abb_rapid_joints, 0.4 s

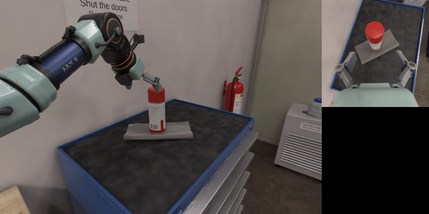R joints -16 3 113 0 -71 0, 489 143 207, 68 20 -71, 28 -96 0, 96. Torso joints 542. Base. Camera 109 -264 354, 70 62 -36, 66 -75 -2
MoveAbsJ [-16.3,3.1,112.8,0.0,-70.7,0.0], vmax, fine, tool0;
g_MoveTo 95.8;
Set_torso [542.0];
Set_base [0.0,0.0,0.0];

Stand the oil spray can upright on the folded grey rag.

Stop;
